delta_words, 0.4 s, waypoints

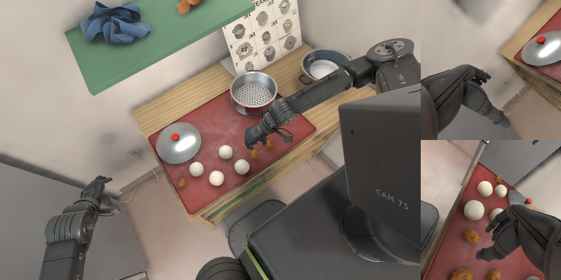R 83 716 325, 8 100 2, -97 9 -21, 27, tips 11 2 104, 16 50 104, 5 34 86, -9 33 87, -19 38 84. L -388 586 127, -4 100 8, 41 9 -91, 81, tips 13 10 103, 18 -89 104, 3 -90 105, -11 -90 102, -24 -88 86. Base. Camera 793, -11 89 45, 99 13 0

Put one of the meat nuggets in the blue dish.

R left 1 down 29 near 6 ccw 1 close 4t502513500i496514501m500502478r500499470l501493468 L right 0 tipaway 0 B500500500
